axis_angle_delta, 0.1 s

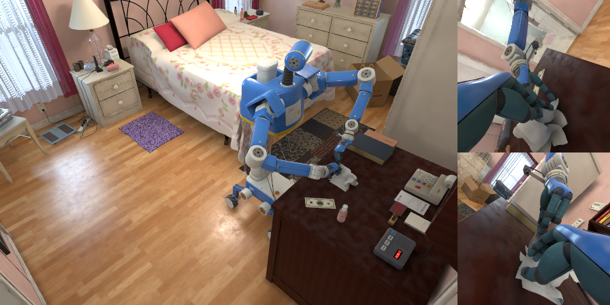R 522 -113 862, 11 42 -90, 24 87 44, 24, tips 15 28 124, 21 67 125, 4 66 125. L 514 -59 917, 31 -25 -92, 2 97 -25, 0, tips 13 -40 125, 16 -53 126, 6 -45 63. Base. Camera 1011 -1387 2121, -55 51 -66, 69 72 -2

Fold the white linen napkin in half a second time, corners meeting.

right position: -0.1 -0.1 -1.0; gripper: 2.5; thumb: 0.0 0.0 0.0; index: 0.0 -0.1 0.0; middle: 0.0 0.0 0.0
left position: 0.0 0.0 0.0; rotation: -0.99 -0.04 0.15 0.1; thumb: 0.3 -1.8 -0.7; index: 0.4 1.9 -0.8; middle: 0.0 0.0 0.0
base: 0.0 0.0 0.0
